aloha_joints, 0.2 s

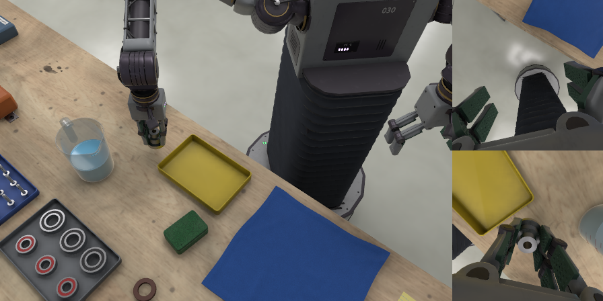R joints 51 127 -59 121 108 -77 5, 299 -605 97, 0 -1 -100, -11 -99 1, 31. L joints 101 18 -75 89 -79 109 -105, 507 -26 256, 0 0 -100, 0 -100 0, 112. Torso joints 305. Camera 931 -480 879, -58 6 -81, 10 99 0
[1.767, 0.306, -1.302, 1.561, -1.378, 1.895, -1.830, 1.00, 0.885, 2.211, -1.034, 2.105, 1.876, -1.341, 0.080, 0.27, 0.305]

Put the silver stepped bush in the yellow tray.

[1.767, 0.306, -1.301, 1.562, -1.378, 1.895, -1.828, 1.00, 0.875, 2.164, -0.977, 2.135, 1.866, -1.360, 0.096, 0.18, 0.305]
